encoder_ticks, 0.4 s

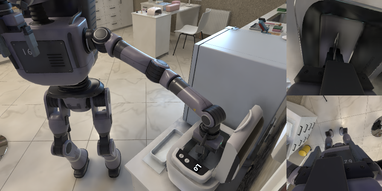R joints 114 2 -64 93 -62 113 -77, 279 14 463, 0 0 -100, 0 -100 0, 94. L joints 55 58 -42 32 -115 82 -77, 430 668 82, 0 3 -100, 71 71 2, 10. Torso joints 381. Camera 838 449 690, -80 -2 -60, -1 100 -3
3347,2072,1323,3107,1342,3337,1167,94,2672,2702,1566,2407,742,2983,1170,10,381

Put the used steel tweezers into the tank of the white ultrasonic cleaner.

3347,2072,1323,3107,1342,3337,1167,94,2672,2703,1566,2407,742,2983,1170,28,381
